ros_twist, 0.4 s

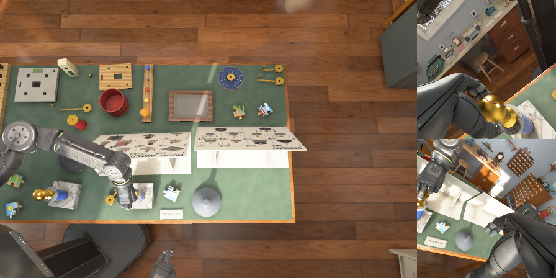R 400 -326 1197, 0 0 -100, 93 36 0, 72, tips 13 -4 105, 20 81 106, 6 82 105, -8 34 55, -18 33 50. L 441 -62 1028, 1 2 -100, 69 72 2, 45, tips 14 -12 105, 20 -70 106, 5 -69 105, -8 -36 47, -18 -35 43. Base. Camera 651 -281 2115, 14 14 -98, 70 -71 0

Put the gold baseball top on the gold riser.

right_twist: {linear: {x: -0.001, y: 0.001, z: 0.001}, angular: {x: 0.00, y: 0.00, z: 0.00}}
right_gripper: {position: 0.072}
right_thumb: {thumb_x: 0.000, thumb_y: 0.000, thumb_z: 0.000}
right_index: {index_x: 0.000, index_y: 0.000, index_z: 0.000}
right_middle: {middle_x: 0.000, middle_y: 0.000, middle_z: 0.000}
right_ring: {ring_x: 0.000, ring_y: 0.000, ring_z: 0.000}
right_little: {little_x: 0.000, little_y: 0.000, little_z: 0.000}
left_twist: {linear: {x: -0.001, y: -0.004, z: 0.000}, angular: {x: 0.69, y: -0.19, z: 1.84}}
left_gripper: {position: 0.059}
left_thumb: {thumb_x: -0.003, thumb_y: 0.022, thumb_z: 0.000}
left_index: {index_x: 0.001, index_y: -0.016, index_z: 0.000}
left_middle: {middle_x: -0.001, middle_y: -0.014, middle_z: 0.000}
left_ring: {ring_x: 0.000, ring_y: 0.004, ring_z: 0.007}
left_little: {little_x: -0.001, little_y: 0.003, little_z: 0.007}
cmd_vel: {linear: {x: 0.000, y: 0.000}, angular: {z: 0.000}}
